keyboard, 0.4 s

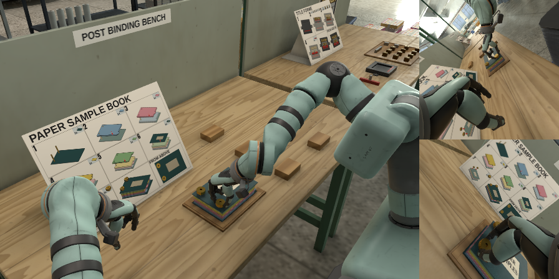R 34 651 687, 0 100 -2, -82 1 57, 10, tips 12 23 104, 13 54 106, 6 37 56. L -173 582 512, 0 100 0, -44 0 -90, 29, tips 12 -11 105, 13 -67 105, 5 -37 62. Base. Camera 711, 1 55 84, 100 -1 0

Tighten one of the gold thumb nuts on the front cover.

R> d1 e47 x10 middle 0 1 -3
